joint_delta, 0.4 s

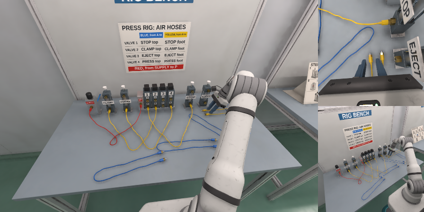R joints 32 50 69 22 76 -130, 629 -267 844, 0 42 -91, 100 -1 0, 28. Torso joints 390. Base. Head -6 40. Camera 9 141 1431, 76 -8 -64, -10 -99 0

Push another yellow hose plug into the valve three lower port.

R500508489497508489500 B500500500 E500500
